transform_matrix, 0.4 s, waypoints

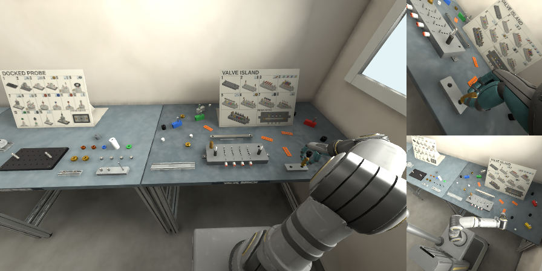R 373 -274 60, 0 0 -100, 96 26 0, 10, tips 13 27 104, 18 49 105, 4 50 106. Base. Camera 21 155 552, 72 -2 -69, -3 -100 0
matrix: -0.262 0.965 -0.002 0.373 0.965 0.262 0.002 -0.274 0.002 -0.002 -1.000 0.060; gripper: 0.010; thumb: 0.013 0.027 0.104; index: 0.018 0.049 0.105; middle: 0.004 0.050 0.106
base: 0.000 0.000 0.000

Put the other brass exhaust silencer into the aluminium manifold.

matrix: -0.670 0.743 0.000 0.406 0.743 0.670 -0.001 -0.227 0.000 -0.001 -1.000 0.093; gripper: 0.000; thumb: 0.014 0.038 0.101; index: 0.017 0.041 0.103; middle: 0.004 0.045 0.104
